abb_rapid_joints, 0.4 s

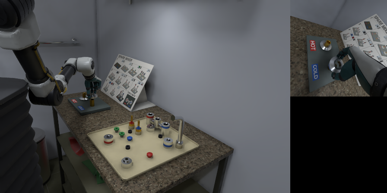R joints 26 -3 76 -5 -65 5, 594 -218 92, 0 0 -100, 100 -7 0, 59, tips 15 11 124, 24 84 126, 6 85 125, -10 42 56, -22 41 51. Torso joints 460. Base. Camera -500 -508 512, 93 -2 -36, 0 -100 5
MoveAbsJ [26.5,-2.6,75.9,-5.5,-65.2,4.9], vmax, fine, tool0;
g_MoveTo 58.8;
Set_thumb [15.2,10.6,124.3];
Set_index [23.6,84.3,125.6];
Set_middle [6.2,84.5,125.3];
Set_ring [-10.3,41.9,56.0];
Set_little [-21.8,41.5,50.8];
Set_torso [460.2];
Set_base [0.0,0.0,0.0];

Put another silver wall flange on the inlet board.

MoveAbsJ [26.4,-2.6,75.3,-5.6,-64.7,4.9], vmax, fine, tool0;
g_MoveTo 43.9;
Set_thumb [16.1,22.0,123.3];
Set_index [24.6,79.3,125.6];
Set_middle [5.2,77.5,124.3];
Set_ring [-10.5,42.2,55.8];
Set_little [-21.3,41.5,50.6];
